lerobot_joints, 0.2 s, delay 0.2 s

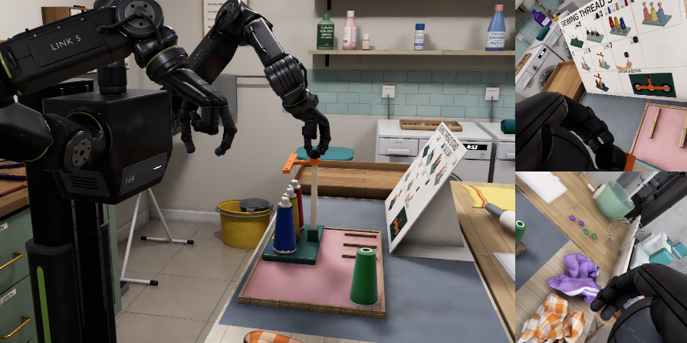R joints 163 72 -129 116 97 -81 34, 438 -325 346, 1 -7 -100, 100 9 0, 34, tips 13 16 104, 20 63 106, 5 63 105, -8 34 55, -18 33 50. L joints 146 12 -138 103 111 -81 125, 497 139 251, -1 0 -100, -45 -89 0, 22, tips 13 -22 104, 20 -56 105, 5 -56 106, -9 -34 56, -18 -33 50. Torso joints 706. Base. Camera 766 -1007 500, -33 91 -25, 94 34 0
{"right_j1.pos": 162.7, "right_j2.pos": 71.7, "right_j3.pos": -129.1, "right_j4.pos": 116.1, "right_j5.pos": 96.8, "right_j6.pos": -81.0, "right_j7.pos": 33.5, "right_grip.pos": 42, "right_thumb_x.pos": 12.8, "right_thumb_y.pos": 16.2, "right_thumb_z.pos": 104.5, "right_index_x.pos": 20.3, "right_index_y.pos": 62.6, "right_index_z.pos": 105.8, "right_middle_x.pos": 5.5, "right_middle_y.pos": 62.7, "right_middle_z.pos": 105.4, "right_ring_x.pos": -8.1, "right_ring_y.pos": 33.6, "right_ring_z.pos": 55.4, "right_little_x.pos": -18.0, "right_little_y.pos": 33.0, "right_little_z.pos": 49.7, "left_j1.pos": 145.9, "left_j2.pos": 12.3, "left_j3.pos": -138.2, "left_j4.pos": 102.8, "left_j5.pos": 111.5, "left_j6.pos": -80.7, "left_j7.pos": 125.0, "left_grip.pos": 27, "left_thumb_x.pos": 12.6, "left_thumb_y.pos": -22.2, "left_thumb_z.pos": 104.5, "left_index_x.pos": 20.4, "left_index_y.pos": -56.4, "left_index_z.pos": 105.3, "left_middle_x.pos": 5.1, "left_middle_y.pos": -56.2, "left_middle_z.pos": 105.6, "left_ring_x.pos": -8.7, "left_ring_y.pos": -33.9, "left_ring_z.pos": 55.8, "left_little_x.pos": -18.1, "left_little_y.pos": -32.9, "left_little_z.pos": 50.1, "t1.pos": 706.1, "forward.pos": 0.0, "left.pos": 0.0, "turn_left.pos": 0.0}

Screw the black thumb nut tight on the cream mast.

{"right_j1.pos": 162.7, "right_j2.pos": 71.6, "right_j3.pos": -129.1, "right_j4.pos": 116.2, "right_j5.pos": 96.8, "right_j6.pos": -81.0, "right_j7.pos": 33.7, "right_grip.pos": 42, "right_thumb_x.pos": 12.6, "right_thumb_y.pos": 15.9, "right_thumb_z.pos": 104.3, "right_index_x.pos": 19.6, "right_index_y.pos": 62.2, "right_index_z.pos": 105.1, "right_middle_x.pos": 5.6, "right_middle_y.pos": 63.1, "right_middle_z.pos": 105.4, "right_ring_x.pos": -8.1, "right_ring_y.pos": 33.8, "right_ring_z.pos": 55.2, "right_little_x.pos": -17.9, "right_little_y.pos": 33.0, "right_little_z.pos": 49.7, "left_j1.pos": 148.1, "left_j2.pos": 25.4, "left_j3.pos": -135.9, "left_j4.pos": 115.1, "left_j5.pos": 95.0, "left_j6.pos": -66.0, "left_j7.pos": 101.7, "left_grip.pos": 2, "left_thumb_x.pos": 14.6, "left_thumb_y.pos": -43.2, "left_thumb_z.pos": 97.9, "left_index_x.pos": 18.4, "left_index_y.pos": -46.6, "left_index_z.pos": 102.7, "left_middle_x.pos": 5.1, "left_middle_y.pos": -46.1, "left_middle_z.pos": 101.9, "left_ring_x.pos": -8.7, "left_ring_y.pos": -33.9, "left_ring_z.pos": 52.8, "left_little_x.pos": -17.1, "left_little_y.pos": -32.9, "left_little_z.pos": 48.1, "t1.pos": 706.5, "forward.pos": 0.0, "left.pos": 0.0, "turn_left.pos": 0.0}
